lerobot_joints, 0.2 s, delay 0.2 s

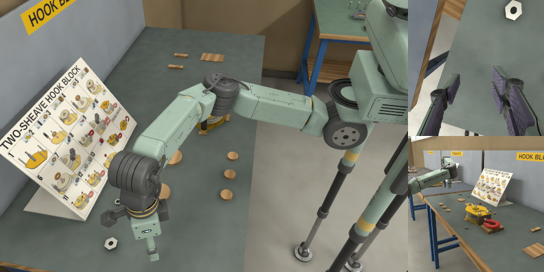R joints -2 104 -85 76 -77 98 56, 667 391 941, -1 0 -100, 40 -92 0, 50. Torso joints 618. Base. Camera 483 713 1603, 14 -72 -68, -98 -18 0
{"j1.pos": -2.0, "j2.pos": 104.1, "j3.pos": -84.7, "j4.pos": 76.4, "j5.pos": -76.9, "j6.pos": 98.3, "j7.pos": 56.5, "grip.pos": 41, "t1.pos": 617.6, "forward.pos": 0.0, "left.pos": 0.0, "turn_left.pos": 0.0}

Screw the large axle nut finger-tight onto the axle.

{"j1.pos": -5.6, "j2.pos": 101.4, "j3.pos": -87.8, "j4.pos": 58.5, "j5.pos": -81.3, "j6.pos": 97.7, "j7.pos": 31.7, "grip.pos": 41, "t1.pos": 617.6, "forward.pos": 0.1, "left.pos": -0.2, "turn_left.pos": 0.0}
